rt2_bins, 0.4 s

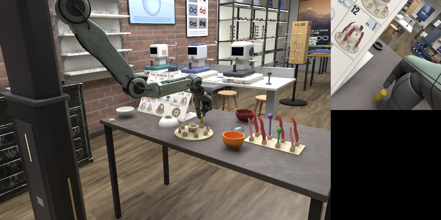R 732 -201 849, 0 0 -100, 100 0 0, 17, tips 19 30 148, 20 81 150, 8 53 90, -14 48 80. Base. Camera -508 -893 1314, 75 59 -29, 61 -79 -4

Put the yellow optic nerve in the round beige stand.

0 128 127 127 128 128 128 226 128 131 128 128 124 128 128 128 128 128 128 128 128 128 128
